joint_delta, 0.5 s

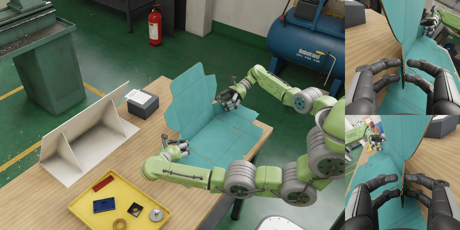R joints 21 7 56 25 105 -116 54, 600 -150 51, 23 89 -40, 88 -37 -31, 11, tips 18 -16 131, 18 11 131, -18 11 130, -18 -12 131. L joints 23 13 51 22 107 -120 54, 603 173 49, 22 -89 -40, -88 -36 31, 11, tips 18 15 131, 18 -11 130, -18 -12 131, -18 11 131. Torso joints 645. Base. Camera 74 871 1018, 47 -57 -67, -77 -63 0

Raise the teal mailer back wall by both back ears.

R499506496497496501502489t500509500i500498500m500497500r500503500 L498502497500498503498489t500491500i500502500m500503500r500497500 B500500500
